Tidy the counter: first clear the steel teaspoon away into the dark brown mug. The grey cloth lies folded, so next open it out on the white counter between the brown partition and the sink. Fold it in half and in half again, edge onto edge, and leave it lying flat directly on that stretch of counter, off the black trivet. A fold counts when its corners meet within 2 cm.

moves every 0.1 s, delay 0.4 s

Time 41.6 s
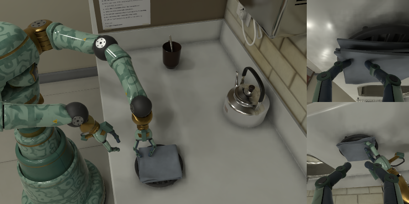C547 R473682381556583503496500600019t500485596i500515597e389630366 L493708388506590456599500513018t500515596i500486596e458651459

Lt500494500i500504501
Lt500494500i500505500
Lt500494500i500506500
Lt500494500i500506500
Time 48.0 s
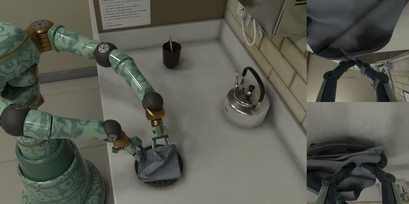C547 R493708387556583503495500600006t500493597i500511597e409652380 L509697380521566428598486516000t500503597i500492597e458658459

R498502500t500508496i500489496
Rt500514492i500481490
Rt500516489i500476486
Rt500516490i500476487
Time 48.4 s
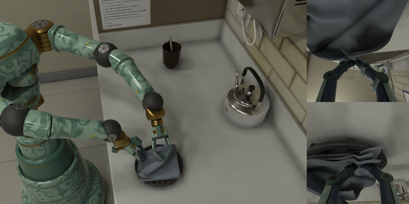C547 R493708387556583503495500600002t500497598i500509598e408652379 L509697380521566428598486516000t500503597i500492597e458658459

R498501501
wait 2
R496491504496495500500 L498488504503502495500
R494481508493490501500 L500478507505505491500
R494476510491487501500 L501475510507507490500
R493475510491486501500 L501477512508508490500
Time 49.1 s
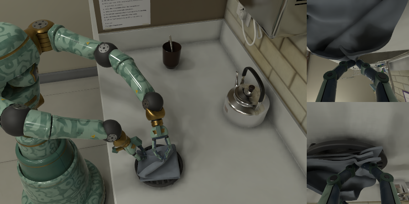C547 R493708387556583503495500600000t500498597i500509597e409652379 L509697380521566428598486516000t500503597i500492597e458658459

R493476510491486501500 L501480515508509489500
R492478510491486501500 L501483517509510488500
R492479510491485500500 L502484519510510488500
R492479510491485500500 L502484519510510489500
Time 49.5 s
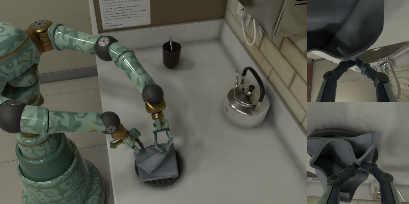C547 R491701390555584502481510598000t500498597i500509597e408647379 L510689383523569432596474507000t500503597i500492597e459653461

R492479510491485501500e497487503 L502484520509510489500
R492480511491485501500 L501484520509510488500
R492479511491485501500 L502484520510510488500
R491479510491485501500 L502484519510510489500
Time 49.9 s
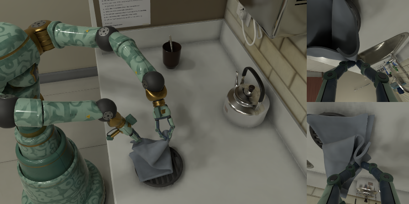C547 R488691395553585503458524588000t500498597i500509597e405640378 L512681391526575439589457486000t500503597i500492597e460645467

R491479509491486501500 L502485518509510489500
R492479509491486501500 L501484517509510488500
R493479509491486501500 L501483516510510489500
R493479508492486501500 L501483515511511490500
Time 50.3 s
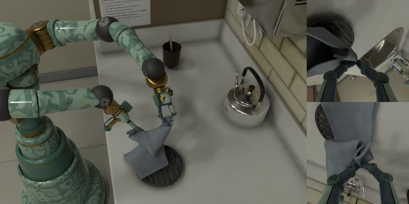C547 R485682399551586503440534572000t500498597i500509597e403634379 L513675399530578446578447466000t500503597i500492597e460640473

R494478507492486500500 L501483513511511491500
R494478507493487500500e498491505 L501482512511511491500
R494478507493488501500t500515491 L501481511511511492500
R494478507493488501500 L501481511511511492500
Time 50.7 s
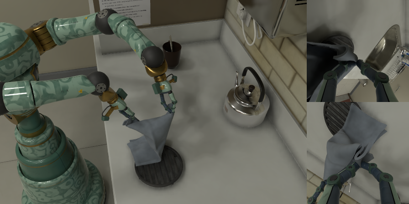C547 R483675402550587502428540556000t500498597i500509597e402631379 L514669405534580451564442450000t500503597i500492597e460636476

R494477507493487501500 L500482511511511491500
R494477506493487500500 L500482511511512491500
R494478506493487500500 L500481511511512492500
R494478507493487501500 L500481511511511492500
